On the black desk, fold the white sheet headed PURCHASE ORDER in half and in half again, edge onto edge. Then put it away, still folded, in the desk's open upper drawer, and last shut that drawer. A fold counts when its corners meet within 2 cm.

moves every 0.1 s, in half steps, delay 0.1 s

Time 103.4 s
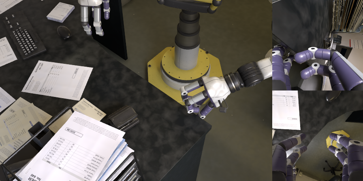C551 R440755562499600500516500599095t529440735i529560734m471561735r471440734e379676662 L528792461410540483461408490065t529460651i529370729m471383734r471466656e712741519

hold
hold
L511498511
L531494528i500503502
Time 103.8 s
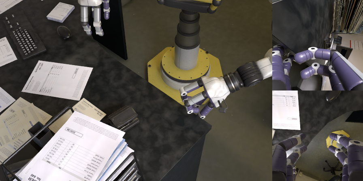C551 R440755562500600500516500599095t529440735i529560734m471561735r471440734e379676663 L527792460410541483461409489066t529460651i529369728m471383734r471466656e712739519

L554490547
R501498501 L569488556
L570474554499506499500
R500500500 L560460545500508492500e556490543
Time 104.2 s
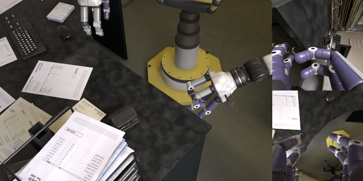C551 R440755562500600500516500599095t529440735i529560734m471561735r471440734e379676663 L539790469409538482463407493063t529460651i529372730m471383734r471466656e726741528

L543440528503512483500
L530428512503514477500
L524416501505516474500
L525418503504516473500
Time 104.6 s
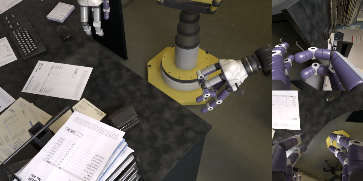C551 R440755562500600500516500599095t529440735i529560734m471561735r471440734e379677663 L547781474412546487454411495063t529460651i529372730m471383734r471466656e729737532

L523426503504516476500
L520436503501514479500e472452486
L516448501503510483500
L513458501501508487500
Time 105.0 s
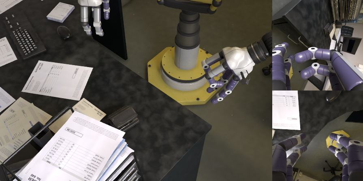C551 R440755562499600500516500599095t529440735i529560734m471561735r471440734e379676662 L553765475420561496439420499063t529460651i529372730m471383734r471466656e725726530

L507478501
L501490499500502497500
hold
hold
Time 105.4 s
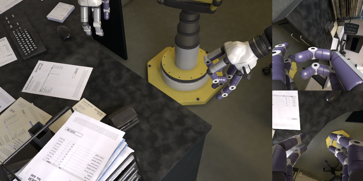C551 R440755562499600500516500599095t529440735i529560734m471561735r471440734e379676662 L555761476423564499436423500063t529460651i529372730m471383734r471466656e723724529

hold
hold
hold
hold
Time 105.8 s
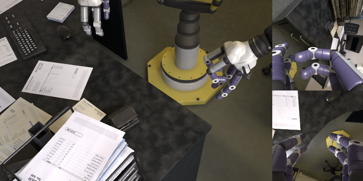C551 R440755562500600500516500599095t529440735i529560734m471561735r471440734e379676663 L554761476423564499436423500063t529460651i529372730m471383734r471466656e723724529

hold
hold
hold
hold
